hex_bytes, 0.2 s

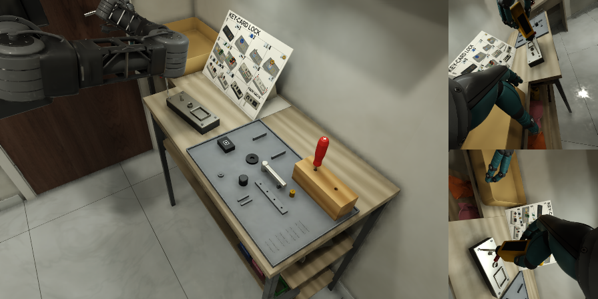R -233 553 1040, 45 85 -27, 48 2 88, 36, tips 16 20 124, 21 71 125, 4 71 125, -13 70 122. L -362 633 1264, 0 100 0, -84 0 54, 96, tips 15 12 123, 21 -106 124, 4 -106 125, -13 -107 122. Base. Camera 783, 0 71 71, 100 1 0

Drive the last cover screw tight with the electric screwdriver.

80E80B83C800800800C91800800800800800800800800800800800800800800800800800800000800800800800800800800800800800800800800800800
